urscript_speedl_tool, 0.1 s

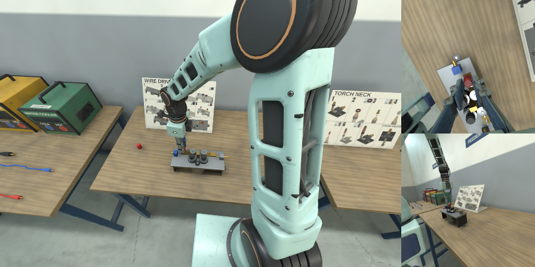R -83 553 390, 0 100 -1, 21 1 98, 22. Base. Camera 692, 0 76 65, 100 0 0

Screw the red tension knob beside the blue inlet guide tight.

speedl(in_tool([0.000, 0.000, 0.000, 0.00, 0.01, 2.04]), a=5)
rq_move(225)
set_base([0.000, 0.000, 0.00])
